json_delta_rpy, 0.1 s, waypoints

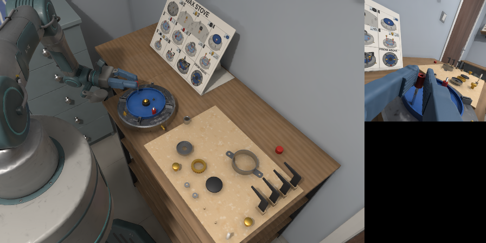R 490 254 110, 57 -82 0, -82 -57 0, 14. Camera 70 -460 893, 43 45 -78, 72 -69 -1

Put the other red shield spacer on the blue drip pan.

{"arm": {"position": {"x": 0.1, "y": -1.3, "z": -5.4}, "rotation": {"roll": 0.2, "pitch": 0.4, "yaw": 0.0}, "grip": 0.11}}
